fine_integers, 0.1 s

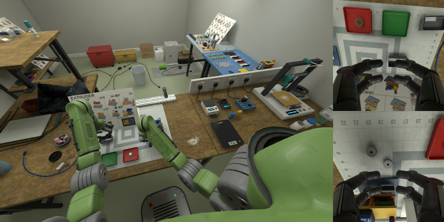R 483 -19 51, 19 -1 -98, 7 100 0, 31, tips 18 -24 131, 18 23 130, -18 23 130, -18 -23 131. L 543 251 141, 0 -4 -100, 2 100 -4, 22, tips 18 19 131, 18 -19 131, -18 -19 131, -18 19 131. Base. Camera 107 -21 789, 60 -19 -78, -29 -96 0
48315,-1912,5059,1038,29514,-59,3095,1816,-2361,13071,1842,2334,13039,-1842,2311,13029,-1842,-2261,13051,54318,25119,14090,308,31399,-561,2220,1848,1934,13104,1842,-1886,13051,-1842,-1883,13061,-1842,1865,13063,0,0,0

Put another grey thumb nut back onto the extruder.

48390,-1949,4597,1073,29474,-19,3134,1816,-2383,13063,1842,2343,13031,-1842,2283,13028,-1842,-2284,13062,54306,25124,14088,307,31403,-542,2208,1849,1930,13105,1842,-1875,13055,-1842,-1892,13054,-1842,1874,13056,2,5,-2
